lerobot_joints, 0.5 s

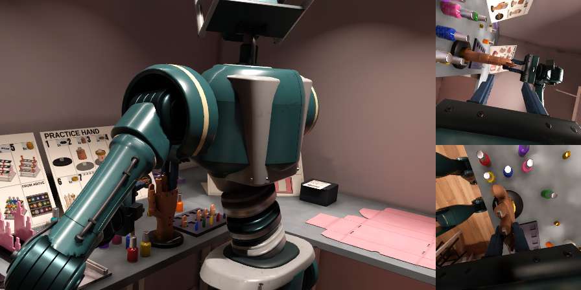R joints 100 39 -111 124 -91 74 -6, 351 -127 176, 0 0 -100, 100 0 0, 20. L joints -13 51 -36 130 137 -17 -19, 291 43 183, 38 -93 0, 0 0 100, 56. Torso joints 455. Base. Camera -479 772 527, 58 -79 -18, -79 -60 7
{"right_j1.pos": 100.4, "right_j2.pos": 39.3, "right_j3.pos": -110.9, "right_j4.pos": 124.3, "right_j5.pos": -91.4, "right_j6.pos": 73.6, "right_j7.pos": -6.3, "right_grip.pos": 18, "left_j1.pos": -12.5, "left_j2.pos": 51.5, "left_j3.pos": -36.5, "left_j4.pos": 129.7, "left_j5.pos": 137.5, "left_j6.pos": -16.6, "left_j7.pos": -19.1, "left_grip.pos": 51, "t1.pos": 454.7, "forward.pos": 0.0, "left.pos": 0.0, "turn_left.pos": 0.0}

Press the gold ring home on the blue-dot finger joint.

{"right_j1.pos": 98.9, "right_j2.pos": 38.9, "right_j3.pos": -111.7, "right_j4.pos": 123.7, "right_j5.pos": -93.2, "right_j6.pos": 72.7, "right_j7.pos": -6.0, "right_grip.pos": 12, "left_j1.pos": -12.3, "left_j2.pos": 51.5, "left_j3.pos": -36.6, "left_j4.pos": 129.7, "left_j5.pos": 137.5, "left_j6.pos": -16.6, "left_j7.pos": -18.9, "left_grip.pos": 51, "t1.pos": 454.3, "forward.pos": 0.0, "left.pos": 0.0, "turn_left.pos": 0.0}
